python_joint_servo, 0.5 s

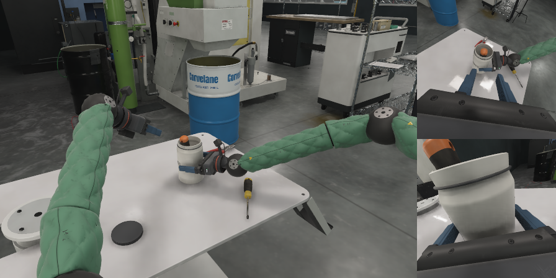R joints 94 18 -120 68 -36 -22 -36, 1126 29 80, 84 52 -14, 53 -85 0, 110. L joints 87 37 -70 65 118 -66 134, 1042 207 298, 27 -76 -59, -94 -35 2, 44. Torso joints 613. Camera 220 523 695, 75 -49 -45, -55 -83 -2
right.servo_j([1.633, 0.316, -2.098, 1.185, -0.622, -0.385, -0.620])
right.gripper.move(0.110)
left.servo_j([1.526, 0.652, -1.226, 1.137, 2.063, -1.158, 2.334])
left.gripper.move(0.044)
torso.move(0.613)

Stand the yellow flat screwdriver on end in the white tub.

right.servo_j([1.657, 0.357, -2.116, 1.267, -0.596, -0.419, -0.647])
